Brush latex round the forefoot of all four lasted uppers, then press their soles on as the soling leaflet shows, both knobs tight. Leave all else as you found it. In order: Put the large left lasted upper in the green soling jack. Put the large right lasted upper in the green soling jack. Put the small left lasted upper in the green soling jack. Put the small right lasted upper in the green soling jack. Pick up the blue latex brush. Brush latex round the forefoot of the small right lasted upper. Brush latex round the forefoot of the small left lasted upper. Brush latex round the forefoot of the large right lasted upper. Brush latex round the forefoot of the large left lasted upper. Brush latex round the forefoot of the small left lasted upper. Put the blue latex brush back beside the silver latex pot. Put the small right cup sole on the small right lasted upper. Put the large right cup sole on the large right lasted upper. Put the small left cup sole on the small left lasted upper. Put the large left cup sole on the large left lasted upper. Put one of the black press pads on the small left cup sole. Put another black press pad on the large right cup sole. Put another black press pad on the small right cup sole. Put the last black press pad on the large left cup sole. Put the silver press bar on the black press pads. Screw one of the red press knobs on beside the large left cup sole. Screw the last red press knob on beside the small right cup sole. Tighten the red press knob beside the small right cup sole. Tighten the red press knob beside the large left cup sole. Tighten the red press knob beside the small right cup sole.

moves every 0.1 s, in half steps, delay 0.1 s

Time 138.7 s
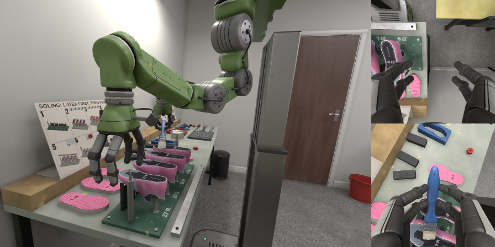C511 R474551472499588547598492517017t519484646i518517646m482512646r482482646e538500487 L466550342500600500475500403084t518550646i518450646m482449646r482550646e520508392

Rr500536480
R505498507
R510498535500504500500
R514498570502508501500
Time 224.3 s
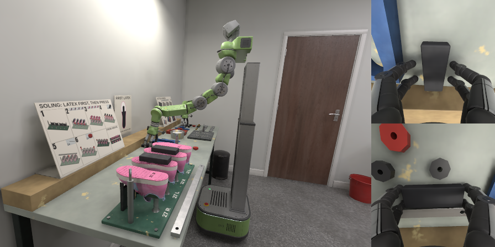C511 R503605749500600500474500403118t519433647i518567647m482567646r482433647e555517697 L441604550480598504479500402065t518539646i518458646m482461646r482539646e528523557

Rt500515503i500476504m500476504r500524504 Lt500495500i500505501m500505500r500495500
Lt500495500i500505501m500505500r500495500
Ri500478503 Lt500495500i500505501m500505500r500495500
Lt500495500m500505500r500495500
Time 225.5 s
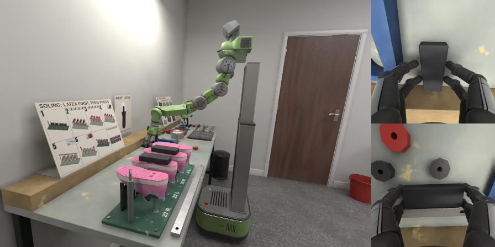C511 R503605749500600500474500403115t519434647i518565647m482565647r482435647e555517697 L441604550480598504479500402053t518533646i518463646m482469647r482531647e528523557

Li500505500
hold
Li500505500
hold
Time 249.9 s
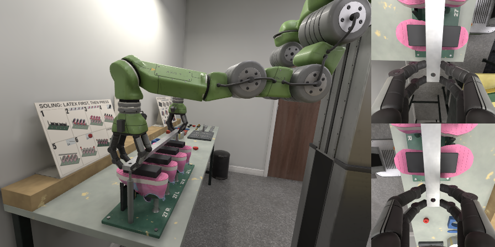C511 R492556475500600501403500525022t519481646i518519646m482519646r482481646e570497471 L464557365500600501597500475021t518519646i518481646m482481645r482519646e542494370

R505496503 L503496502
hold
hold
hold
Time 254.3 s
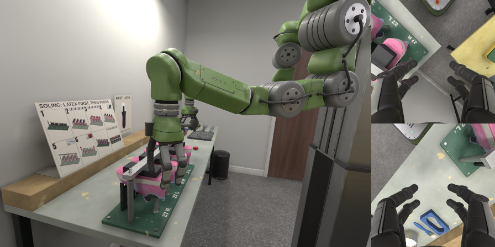C511 R510564513500600499423499436059t519463647i518537646m482537647r482463647e582508486 L495556345499600501538501408064t518540646i518460647m482460646r482540646e568508365

R551546602502428501500 L586514445498574499500
R546540594502434501500 L580512451499568497500
R540534584503440499500 L570510457499560497500
R530526565503454499500 L553508466498546499500
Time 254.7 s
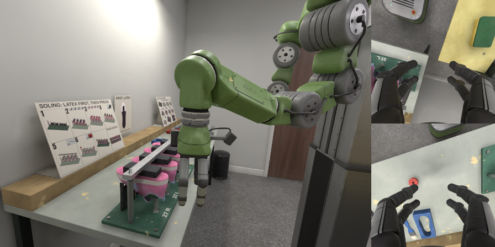C511 R519573533500600499461499408059t519463647i518537646m482537647r482463647e585513493 L511559335499600500491500400064t518540646i518460647m482460646r482540646e579513365

R522520542502468501500 L537508475498532499500
R512510520502482501500 L521504487501516498500
hold
L501500498500500500500
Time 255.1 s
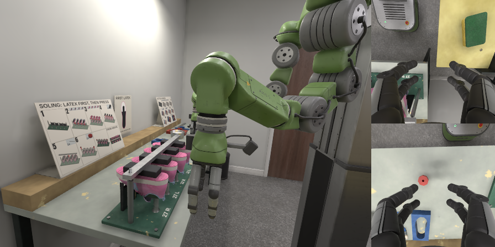C511 R522576539500600499476499403059t519463647i518537646m482537647r482463647e586514495 L515559331500600501476500403064t518540646i518460647m482460646r482540646e582515365

hold
R500498500
Re500516500
Re500516500
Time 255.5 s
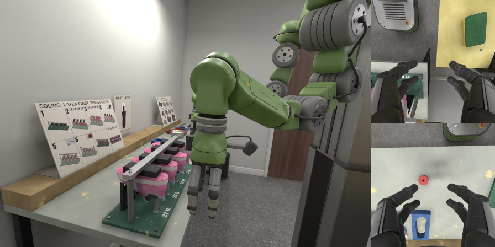C511 R522576538500600499476500403059t519463647i518537646m482537647r482463647e586515495 L515560331500600500476500403064t518540646i518460647m482460646r482540646e582515365

hold
L503498499
hold
hold
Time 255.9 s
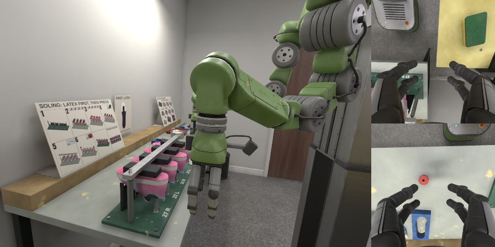C511 R522575539500600500476500403059t519463647i518537646m482537647r482463647e586516495 L515560331500600500476500403064t518540646i518460647m482460646r482540646e582515365

L504498497
R501498498
hold
L503500499
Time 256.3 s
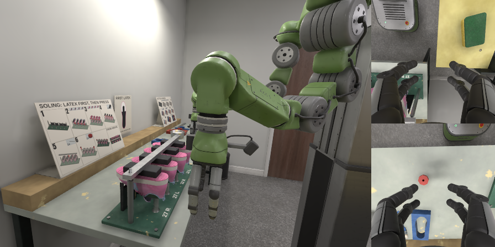C511 R522575538500600500476500403059t519463647i518537646m482537647r482463647e586516495 L515559331500600500476500403064t518540646i518460647m482460646r482540646e582515365

hold
hold
B500499500
R503500499 B501496500
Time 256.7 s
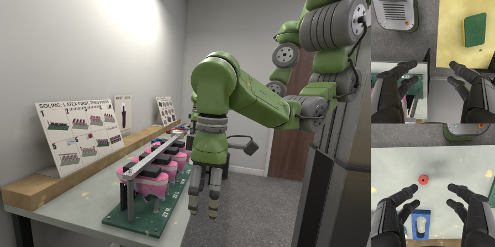C511 R522575538500600500476500403059t519463647i518537646m482537647r482463647e586516495 L515560331500600500476500403064t518540646i518460647m482460646r482540646e582515365

R503500499 B502491500
B503486500
B504480500
B505475500
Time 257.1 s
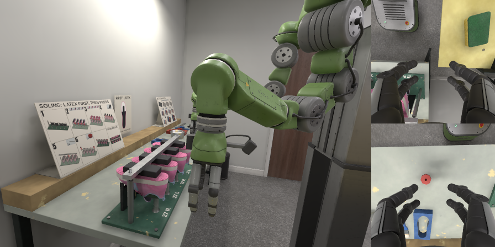C511 R522575543500600500476500403059t519463647i518537646m482537647r482463647e586516501 L516560336500600500476500403064t518540646i518460647m482460646r482540646e583515371

B506471500
B507467499
B508462499
B508458500
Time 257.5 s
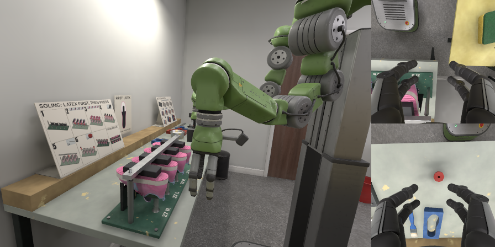C511 R523575557500600500476500403059t519463647i518537646m482537647r482463647e587516514 L516560350500600500476500403064t518540646i518460647m482460646r482540646e583515384

B509454500
B510450500
B511446499
B512443499
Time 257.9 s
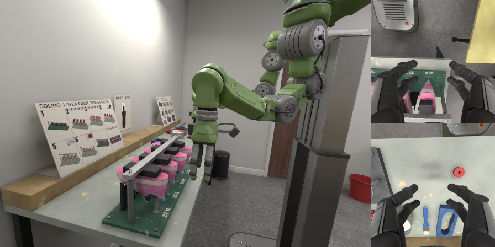C511 R524575578500600500476500403059t519463647i518537646m482537647r482463647e588516535 L517560370500600500476500403064t518540646i518460647m482460646r482540646e584515405

B512440499
B513437500
B513435500
B514433500
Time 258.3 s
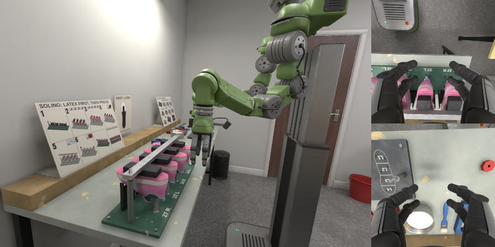C511 R525575604500600500475500403059t519463647i518537646m482537647r482463647e589516561 L518560397500600500476500403064t518540646i518460647m482460646r482540646e585515431

B514431499
B515430499
B514429499
B515427500
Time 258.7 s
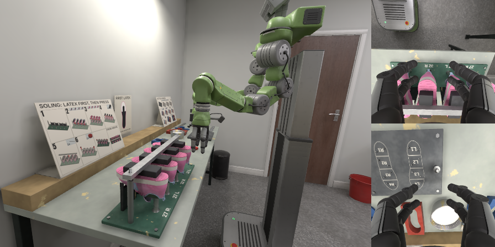C511 R527575633500600500475500403059t519463647i518537646m482537647r482463647e591516590 L519560426500600500476500403064t518540646i518460647m482460646r482540646e587515460

B515427500
B515428500
B514429499
B514428499
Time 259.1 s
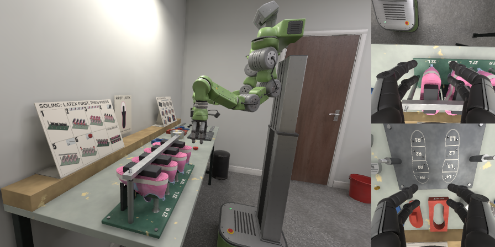C511 R529576664500600499475500403059t519463647i518537646m482537647r482463647e592516620 L521560457500600500476500403064t518540646i518460647m482460646r482540646e588515490

B514430499
B514431500
B514433500
B514435499
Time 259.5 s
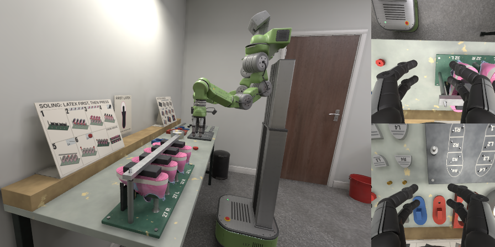C511 R531576693500600499475499403059t519463647i518537646m482537647r482463647e594516649 L523559486500600500476500403064t518540646i518460647m482460646r482540646e590515519

B513437499
B512440499
B511443500
B511446500
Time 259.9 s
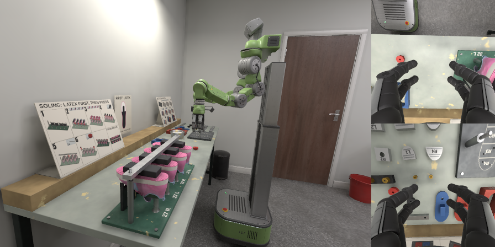C511 R532576719500600499475499403059t519463647i518537646m482537647r482463647e596516675 L524560512500600500475500403064t518540646i518460647m482460646r482540646e591515545

B510450500
B510454499
B509458499
B508462500
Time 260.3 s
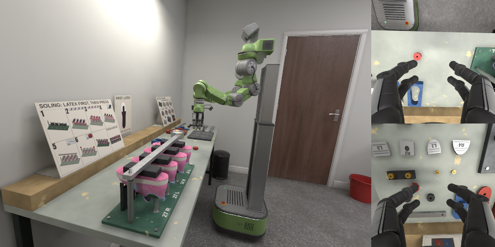C511 R534576739500600499475499403059t519463647i518537646m482537647r482463647e597516695 L525559532500600500475500403064t518540646i518460647m482460646r482540646e592515565

B507466500
B506471500
B505476500
B504481500
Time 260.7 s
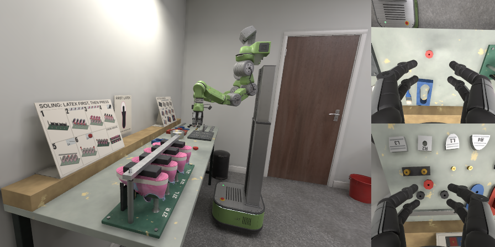C511 R534576752500600499475499403059t519463647i518537646m482537647r482463647e597516707 L525559545500600500475500403064t518540646i518460647m482460646r482540646e593515578

B503485500
B502490500
hold
hold
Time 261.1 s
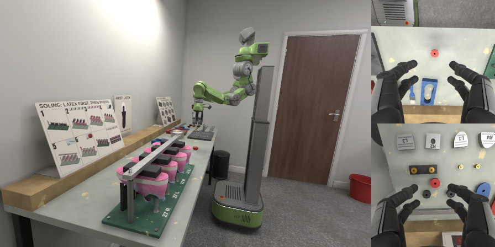C511 R534576756500600499475499403059t519463647i518537646m482537647r482463647e598516712 L526559549500600500475500403064t518540646i518460647m482460646r482540646e593515582

hold
R497522494500508500500t500505500i500496500m500496500r500505500 L501530494500508500500t500496500i500504500m500504500r500496500
R492550493500514500500i500495500m500495500 L500562496500518500500t500495500i500505500m500505500r500495500
R488576493502520501500t500505500m500495500r500505500 L499588497500526500500t500495500i500505500
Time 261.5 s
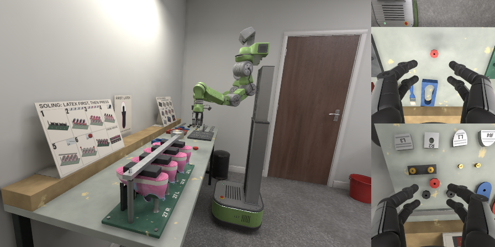C511 R534581755501600499470499405053t519466647i518535646m482535647r482466647e597517712 L526566548500600500469500405058t518537646i518463647m482463646r482538646e593518582

R485584494502522501500t500506500i500495500m500495500r500505500 L497598496500530500500t500495500i500505500m500505500r500495500
R492588493502516501500t500506500i500495500m500495500r500505500 L498606495500534500500t500495500i500505500m500505500r500495500
R497578496502510501500t500506500m500495500r500505500 L499606493499532502500t500495500i500505500r500495500
R501562498t500506500i500495500m500495500r500505500 L501604494499524502500t500495500i500505500m500504500r500495500
